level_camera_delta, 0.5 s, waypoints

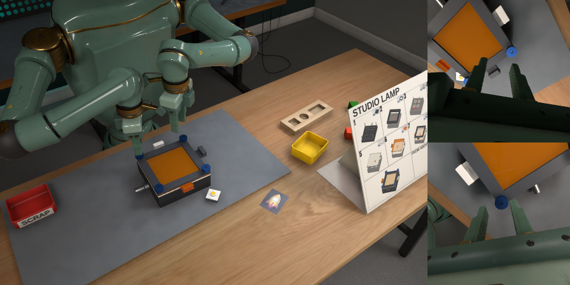R -218 713 745, 0 100 0, 16 0 -99, 38. L -102 661 781, -2 100 1, 34 -1 94, 38. Base. Camera 828, 0 69 73, 100 1 0

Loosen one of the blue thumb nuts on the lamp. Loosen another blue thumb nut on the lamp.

R500500500500500500500 L545529445497632501500
